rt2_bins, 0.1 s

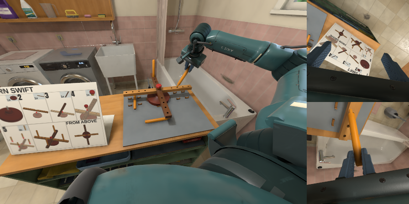R 492 -490 230, 36 -32 -87, 91 32 26, 16. L 354 220 491, 0 0 -100, 0 100 0, 110. Base. Head -29 43. Camera 101 -40 495, 63 -36 -69, -49 -87 0

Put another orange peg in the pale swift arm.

0 131 127 128 114 131 131 238 128 128 128 128 128 128 0 128 128 128 128 128
